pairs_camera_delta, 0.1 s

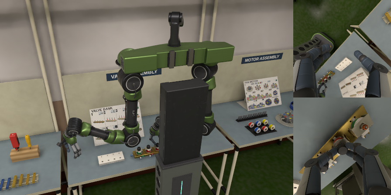R 84 361 1878, 16 89 42, 92 2 -40, 19, tips 0 -19 144, 12 17 146, -12 17 147. L -441 331 1432, 0 88 48, -79 -29 54, 60, tips 0 39 145, 12 -38 146, -12 -38 147. Base. Camera 2111, 0 -88 -48

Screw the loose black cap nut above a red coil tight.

R: position x=+1 y=-2 z=-1 rotation rx=-0.3 ry=-18.5 rz=-10.4 grip=+2 thumb thumb_x=+0 thumb_y=-2 thumb_z=+0 index index_x=+0 index_y=+2 index_z=+0 middle middle_x=+0 middle_y=+2 middle_z=+0 | L: position x=+0 y=+0 z=+0 grip=+1 index index_x=+0 index_y=+1 index_z=+0 middle middle_x=+0 middle_y=+0 middle_z=+0 | base forward=+0 left=+0 turn_left=+0.0
